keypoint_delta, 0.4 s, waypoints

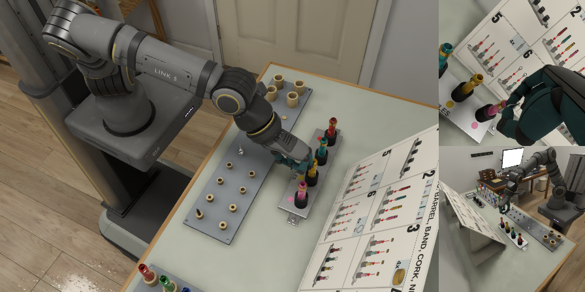R 68 666 419, -1 100 0, 88 1 -48, 0, tips 15 30 90, 16 44 92, 6 37 57. Base. Camera 1636, -9 80 59, 99 12 0

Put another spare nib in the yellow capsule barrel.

R550510526502500500502499500t501504499i500498499m500500500 B500500500
